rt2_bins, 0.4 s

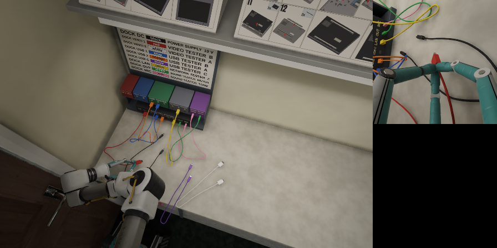R 518 40 58, 64 -48 -60, -48 36 -80, 0, tips 0 -3 201, 6 4 201, -5 4 201. Base. Camera 300 -313 1097, 44 15 -88, 34 -94 1

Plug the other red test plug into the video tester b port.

0 150 158 161 123 122 187 255 128 128 128 128 128 128 128 128 128 128 128 128
